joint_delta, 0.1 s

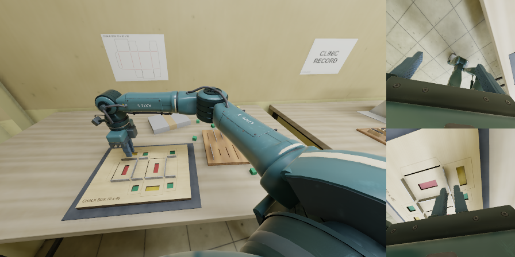R joints 93 14 -92 69 -87 90 -4, 544 -50 60, 1 0 -100, 86 -52 1, 15. L joints 75 80 -58 118 -84 107 -124, 360 369 127, 0 0 -100, 30 -95 0, 110. Torso joints 327. Base. Head -34 35. Camera 102 -50 423, 68 -46 -57, -56 -83 0

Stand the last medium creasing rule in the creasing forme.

R521580486583517497567500 L501499501500501502501500 B500500500
